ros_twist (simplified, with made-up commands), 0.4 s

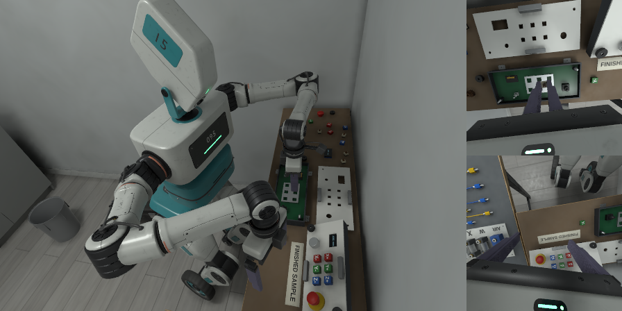R 467 -230 170, 0 0 -100, 0 100 0, 128. L 391 104 83, -1 1 -100, 35 -94 -1, 15. Base. Camera 664 -516 868, -48 57 -67, 84 53 -16

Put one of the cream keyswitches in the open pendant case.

right_twist: {linear: {x: 0.000, y: 0.000, z: 0.000}, angular: {x: 0.00, y: 0.00, z: 0.00}}
right_gripper: {position: 0.128}
left_twist: {linear: {x: 0.009, y: -0.031, z: -0.074}, angular: {x: 0.00, y: 0.01, z: -0.09}}
left_gripper: {position: 0.007}
cmd_vel: {linear: {x: 0.000, y: 0.000}, angular: {z: 0.000}}
